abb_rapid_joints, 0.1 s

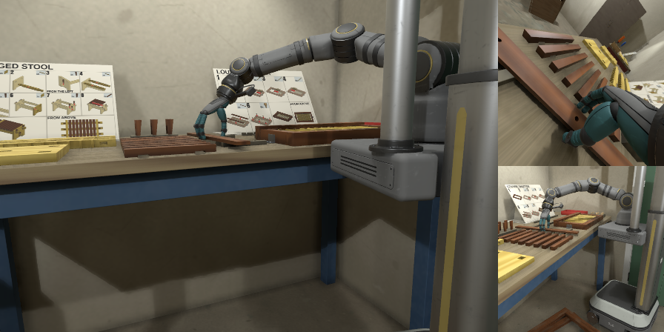R joints -16 65 60 66 -25 49 -53, 366 472 823, 0 0 -100, -33 95 0, 48, tips 13 9 105, 18 69 105, 4 70 106. Torso joints 455. Base. Camera -605 500 893, 98 -13 -17, -14 -99 -2
MoveAbsJ [-15.8,65.5,60.1,66.4,-24.7,48.8,-52.7], vmax, fine, tool0;
g_MoveTo 48.2;
Set_thumb [13.0,8.8,104.8];
Set_index [18.3,69.3,105.3];
Set_middle [3.6,69.9,105.7];
Set_torso [455.1];
Set_base [0.0,0.0,0.0];

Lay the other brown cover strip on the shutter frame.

MoveAbsJ [-15.7,65.3,60.1,66.5,-24.7,48.8,-52.7], vmax, fine, tool0;
g_MoveTo 47.4;
Set_thumb [13.0,10.8,104.8];
Set_index [17.8,67.9,105.3];
Set_middle [3.7,69.3,105.7];
